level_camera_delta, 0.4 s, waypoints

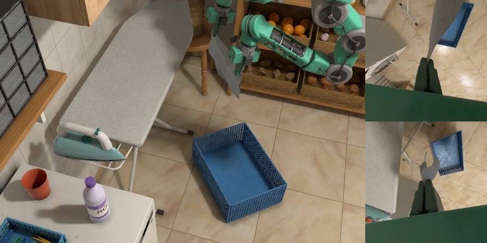R 141 1193 1538, -17 98 -5, 94 18 29, 2. L 221 1193 1281, -17 98 -5, 94 18 29, 2. Base. Camera 2218, 0 76 65, 100 0 0

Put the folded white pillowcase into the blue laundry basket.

R499500500500500500498 L499500499500500500498 B481493550
